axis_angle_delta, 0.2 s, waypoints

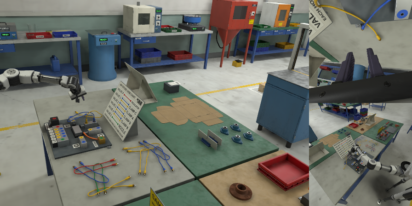R 916 261 179, 25 53 -81, -95 -5 -32, 26. Base. Camera 759 -1545 1003, 34 84 -43, 93 -35 5

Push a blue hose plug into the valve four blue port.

position: 1.4 3.7 -6.0; rotation: 0.27 0.59 -0.76 24.6
base: 0.0 0.1 0.0
